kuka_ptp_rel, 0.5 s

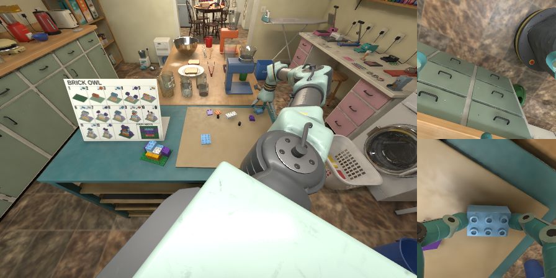R joints 99 93 -124 49 -97 84 -106, 208 -798 892, 0 0 -100, -82 -57 0, 102, tips 0 -31 145, 26 21 149, -98 57 126. L joints 104 80 -85 117 -128 133 -101, 359 427 1095, 0 0 -100, 0 -100 0, 142, tips 0 82 147, 71 -41 147, -71 -41 147. Torso joints 405. Base. Head -54 50. Camera 69 -63 1435, 38 -52 -77, -81 -59 0

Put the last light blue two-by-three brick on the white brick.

R: PTP_REL {A1 1.16, A2 2.15, A3 8.51, A4 2.38, A5 -10.90, A6 8.14, A7 -1.07}
R: GRIP(87.8)
